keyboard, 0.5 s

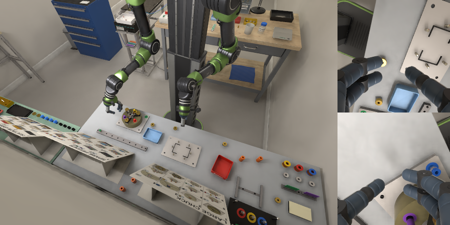R -406 889 657, 1 100 1, 78 -1 63, 23, tips 0 -21 145, 12 19 146, -12 20 147. L 53 794 501, 1 100 1, -18 1 -98, 30, tips 0 24 145, 12 -23 146, -12 -22 147. Base. Camera 1808, -4 81 58, 100 4 0

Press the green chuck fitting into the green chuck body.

R> a43 f4 s58 e3
